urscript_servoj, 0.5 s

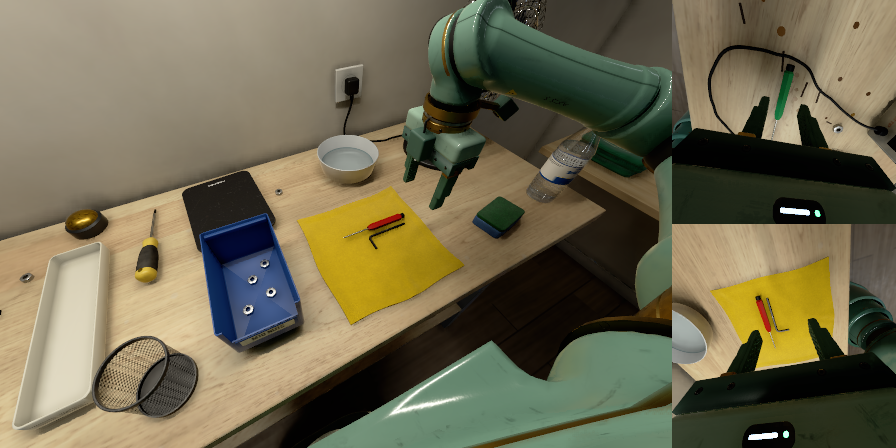R joints 88 69 -66 125 143 -131 13, 390 -310 152, 0 0 -100, -100 0 0, 65. L joints 89 96 -89 94 120 -98 125, 355 595 52, 0 1 -100, 99 11 0, 40. Torso joints 302. Base. Head -25 50. Camera 150 -32 453, 58 -27 -77, -42 -91 0
servoj([1.5407, 1.2117, -1.1501, 2.1873, 2.4898, -2.2806, 0.2290]) # right
rq_move(105) # right
servoj([1.5603, 1.6747, -1.5554, 1.6451, 2.0879, -1.7101, 2.1736]) # left
rq_move(162) # left
set_torso([0.302])
set_base([0.000, 0.000, 0.0000])
set_head([-0.4370, 0.8710])

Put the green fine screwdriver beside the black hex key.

servoj([1.5163, 1.6660, -1.6013, 1.6566, 2.0414, -1.5895, 2.1240]) # left
set_base([0.000, 0.000, -0.0001])
